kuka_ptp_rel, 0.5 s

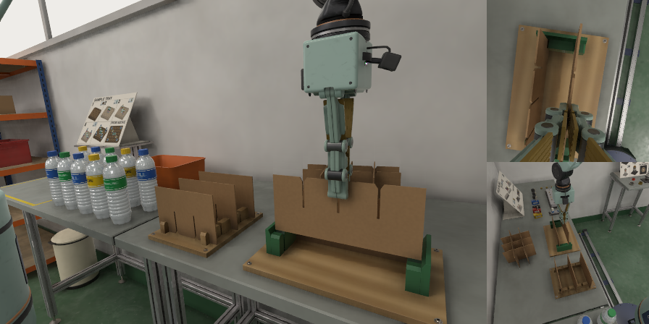R joints 61 40 95 0 45 29, 431 -711 172, 0 0 -100, -100 -1 0, 2. Torso joints 167. Camera -53 -844 325, 80 56 -20, 56 -83 -7

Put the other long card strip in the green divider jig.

PTP_REL {A1 0.01, A2 1.31, A3 0.70, A4 0.01, A5 -2.02, A6 -0.03}
GRIP(0.0)
